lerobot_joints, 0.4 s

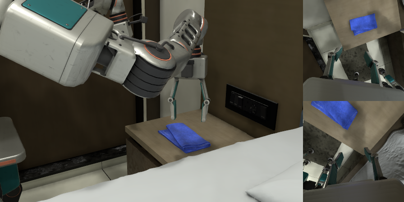R joints 93 26 -59 81 105 -131 46, 707 -224 178, -4 -7 -100, 72 -70 2, 80. L joints 92 24 -58 102 98 -120 73, 675 90 248, 18 -17 -97, -52 -85 5, 83. Torso joints 80. Camera 140 -1033 588, 45 82 -35, 88 -48 -1
{"right_j1.pos": 92.8, "right_j2.pos": 25.7, "right_j3.pos": -59.4, "right_j4.pos": 80.9, "right_j5.pos": 105.3, "right_j6.pos": -130.8, "right_j7.pos": 46.3, "right_grip.pos": 55, "left_j1.pos": 91.8, "left_j2.pos": 23.8, "left_j3.pos": -58.0, "left_j4.pos": 101.9, "left_j5.pos": 98.0, "left_j6.pos": -120.0, "left_j7.pos": 72.7, "left_grip.pos": 58, "t1.pos": 80.0}

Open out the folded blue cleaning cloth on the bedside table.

{"right_j1.pos": 93.5, "right_j2.pos": 17.2, "right_j3.pos": -58.6, "right_j4.pos": 70.0, "right_j5.pos": 98.1, "right_j6.pos": -129.6, "right_j7.pos": 24.6, "right_grip.pos": 45, "left_j1.pos": 89.1, "left_j2.pos": 23.4, "left_j3.pos": -54.6, "left_j4.pos": 104.1, "left_j5.pos": 94.1, "left_j6.pos": -115.8, "left_j7.pos": 58.1, "left_grip.pos": 47, "t1.pos": 80.0}
